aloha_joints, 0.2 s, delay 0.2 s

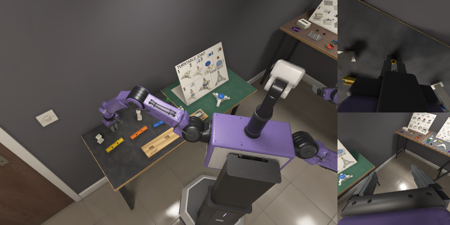R joints 151 115 76 144 45 102 -13, 401 -393 405, 87 -5 -50, 5 -98 19, 94. L joints 154 62 -57 74 7 -48 1, 209 746 12, 0 0 -100, 86 -50 0, 16. Torso joints 761. Base. Camera -487 266 1233, 58 10 -81, 17 -99 0
[2.690, 1.084, -1.001, 1.283, 0.130, -0.844, 0.018, 0.17, 2.642, 2.004, 1.332, 2.510, 0.790, 1.779, -0.226, 1.00, 0.761, 0.000, 0.000, 0.000]

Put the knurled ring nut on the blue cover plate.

[2.484, 1.020, -0.968, 1.281, 0.407, -0.848, -0.139, 0.00, 2.640, 2.007, 1.330, 2.512, 0.789, 1.776, -0.225, 1.00, 0.762, 0.000, 0.000, 0.000]
